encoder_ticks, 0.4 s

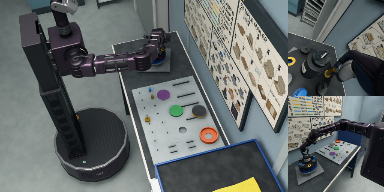R joints 93 19 -105 82 -96 38 -163, 568 63 138, 1 4 -100, 63 78 3, 3, tips 13 27 104, 14 49 106, 6 38 54, -9 36 48, -18 35 44. Torso joints 590. Base. Camera 131 -1399 1577, 12 61 -78, 96 -28 -7
3103,2268,853,2986,960,2484,196,3,13,27,104,14,49,106,6,38,54,-9,36,48,-18,35,44,590,0,0,2048

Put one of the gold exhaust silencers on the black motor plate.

3101,2267,854,2982,962,2483,191,0,14,36,102,15,39,103,6,38,54,-9,36,48,-18,35,44,590,0,0,2048
